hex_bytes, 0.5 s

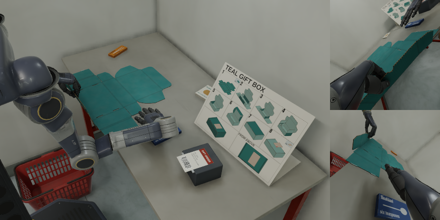R -66 943 937, -10 97 24, -36 -26 90, 28, tips 55 104 74, 26 141 101, 4 153 102, -17 145 97, -40 123 85. L -428 927 1169, 22 97 6, -94 23 -26, 0, tips 17 -43 124, 21 -56 126, 4 -52 125, -12 -47 120, -27 -50 109. Base. Camera 1774, 0 66 75, 100 0 0

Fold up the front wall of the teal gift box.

800800800800800800B498008008008008008008008008008008008008008008007C07FA7FF81881589BFFF800800800800800800800800800800800800800800800800800800
